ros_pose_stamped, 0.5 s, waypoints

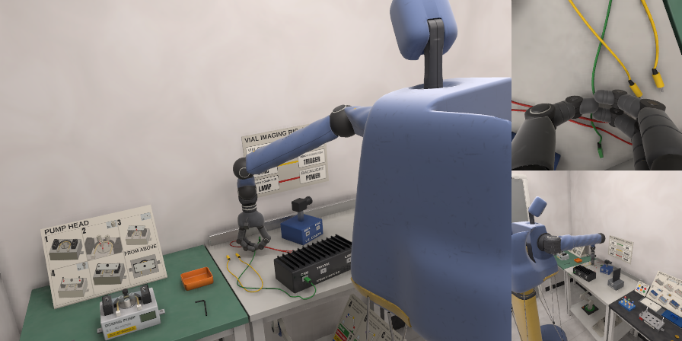R 901 -19 29, 0 -1 -100, 77 64 0, 0, tips 0 -9 158, 15 5 160, -15 5 160. Base. Camera -505 833 860, 81 -52 -29, -56 -82 -11
pose: {position: {x: 0.9005, y: -0.0186, z: 0.0290}, orientation: {x: 0.425, y: 0.905, z: -0.002, w: 0.002}}
gripper: {position: 0.0000}
thumb: {thumb_x: 0.0000, thumb_y: -0.0088, thumb_z: 0.1585}
index: {index_x: 0.0152, index_y: 0.0053, index_z: 0.1598}
middle: {middle_x: -0.0152, middle_y: 0.0047, middle_z: 0.1599}
base: {forward: 0.0000, left: 0.0000, turn_left: 0.000}

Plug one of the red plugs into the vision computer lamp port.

pose: {position: {x: 0.8749, y: -0.0290, z: 0.0928}, orientation: {x: 0.480, y: 0.877, z: -0.002, w: -0.001}}
thumb: {thumb_x: 0.0000, thumb_y: -0.0008, thumb_z: 0.1538}
index: {index_x: 0.0152, index_y: -0.0012, index_z: 0.1565}
middle: {middle_x: -0.0152, middle_y: -0.0020, middle_z: 0.1563}
